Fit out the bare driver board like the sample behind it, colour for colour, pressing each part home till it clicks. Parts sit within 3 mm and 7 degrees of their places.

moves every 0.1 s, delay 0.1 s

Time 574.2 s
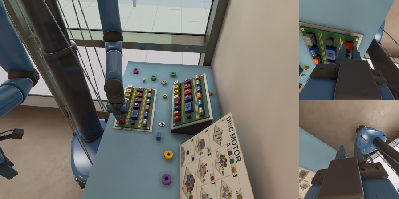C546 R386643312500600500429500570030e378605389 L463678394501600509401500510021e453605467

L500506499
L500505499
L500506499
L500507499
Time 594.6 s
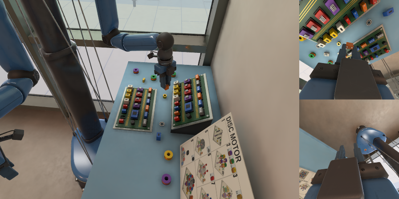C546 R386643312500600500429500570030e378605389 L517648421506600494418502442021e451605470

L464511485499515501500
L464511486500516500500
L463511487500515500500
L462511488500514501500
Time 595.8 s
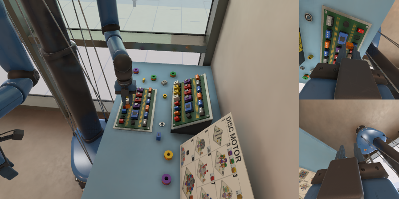C546 R386643312500600500429500570030e378605389 L470664405501600492400501501021e447603487

L484518497500506501500
L491518497500505500500
L496518498500504500500
L499515499500503500500
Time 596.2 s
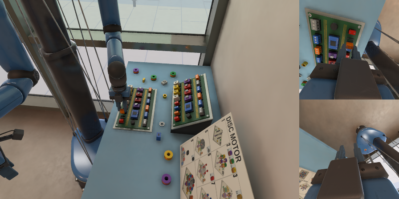C546 R386643312500600500429500570030e378605389 L464672403500600492400501510021e450603486

L500512501
L500510501
L500508501
L500504500
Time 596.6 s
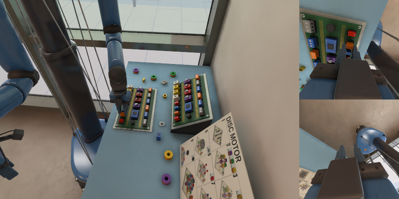C546 R386643312500600500429500570030e378605389 L464677404500600492401501511021e450603486

hold
hold
L500500499
L499501499
L499502499
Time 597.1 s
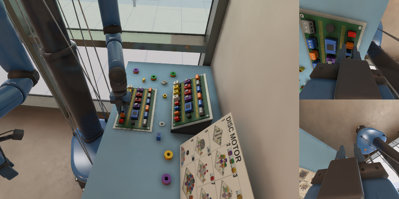C546 R386643312500600500429500570030e378605389 L464678403500600492401501511021e450603485

L500502500
L500502499
L500503499
hold
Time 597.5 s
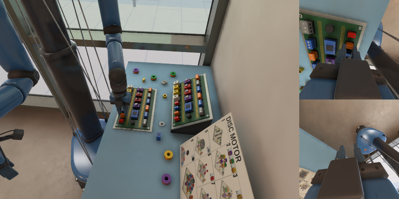C546 R386643312500600500429500570030e378605389 L464679403500600492401501511021e450603485

L500503499
hold
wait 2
L500503499
L500504499
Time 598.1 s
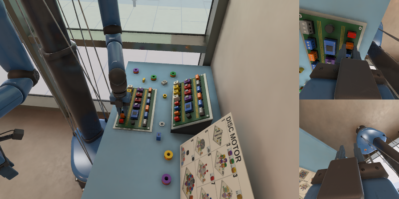C546 R386643312500600500429500570030e378605389 L464679403500600492401501511021e450603485

L500505499
L500506499
L500506499
L500505499
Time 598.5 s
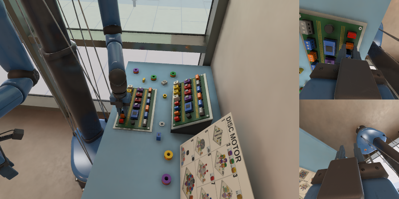C546 R386643312500600500429500570030e378605389 L464680403500600492401501511021e450603484

L500506499
hold
L500507499
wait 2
L500506499
